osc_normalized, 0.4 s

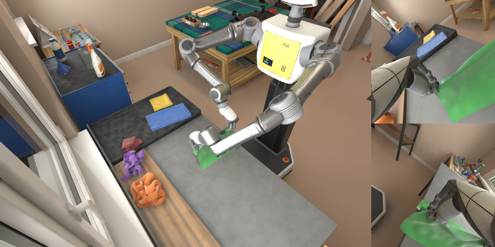R 456 17 107, 0 0 -100, 2 100 0, 0, tips 16 37 134, 23 50 134, 6 51 136, -11 52 131. L 695 13 109, 0 0 -100, 1 100 0, 0, tips 17 -42 135, 24 -55 136, 7 -55 135, -11 -52 132. Base. Camera 1138 607 1061, -37 -59 -72, -81 59 -7

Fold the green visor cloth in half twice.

[-0.079, -0.020, 0.242, 0.000, 0.000, 0.024, 1.00, 0.000, 0.000, 0.000, 0.000, 0.000, 0.000, 0.000, 0.000, 0.000, 0.000, 0.000, 0.000, -0.067, 0.023, 0.233, 0.003, 0.007, 0.015, 1.00, 0.000, 0.000, 0.000, 0.000, 0.000, 0.000, 0.000, 0.000, 0.000, 0.000, 0.000, 0.000, 0.000, 0.000, 0.000]
